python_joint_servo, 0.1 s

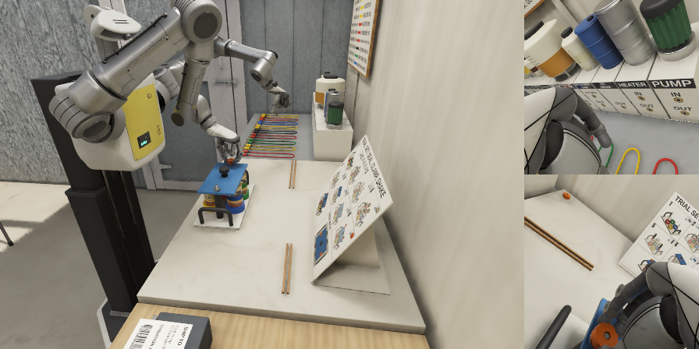R joints 132 12 -114 140 63 -66 162, 387 92 143, 1 -2 -100, 100 -4 1, 19, tips 16 32 134, 27 68 136, 6 66 135, -11 46 60. L joints 106 96 -108 110 -111 72 -94, 548 485 218, -1 0 -100, -67 -74 0, 19, tips 16 -26 123, 17 -76 123, 7 -47 80, -11 -43 71. Torso joints 702. Base. Camera 650 -870 583, -13 88 -46, 99 13 -2
right.servo_j([2.306, 0.216, -1.982, 2.443, 1.097, -1.154, 2.833])
right.gripper.move(0.019)
right.move_thumb(0.016, 0.032, 0.134)
right.move_index(0.027, 0.068, 0.136)
right.move_middle(0.006, 0.066, 0.135)
right.move_ring(-0.011, 0.046, 0.060)
left.servo_j([1.849, 1.684, -1.892, 1.913, -1.932, 1.258, -1.644])
left.gripper.move(0.019)
left.move_thumb(0.016, -0.026, 0.123)
left.move_index(0.017, -0.076, 0.123)
left.move_middle(0.007, -0.047, 0.080)
left.move_ring(-0.011, -0.043, 0.071)
torso.move(0.702)
base.move(0.000, 0.000, 0.000)

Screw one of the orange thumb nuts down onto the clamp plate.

right.servo_j([2.311, 0.215, -1.976, 2.441, 1.104, -1.153, 2.828])
right.gripper.move(0.006)
right.move_thumb(0.016, 0.031, 0.134)
right.move_index(0.028, 0.068, 0.136)
right.move_middle(0.007, 0.066, 0.135)
left.servo_j([1.849, 1.685, -1.892, 1.913, -1.932, 1.257, -1.644])
left.gripper.move(0.020)
